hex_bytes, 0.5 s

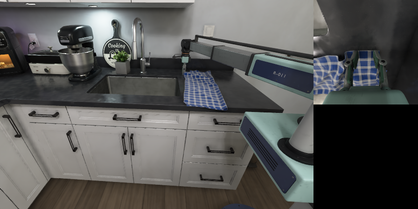R 239 384 1256, 0 100 0, 10 0 100, 41. Base. Camera 1314, 0 50 87, 100 -1 0

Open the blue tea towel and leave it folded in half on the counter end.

7FF7FD7FC800800800ACE800800800
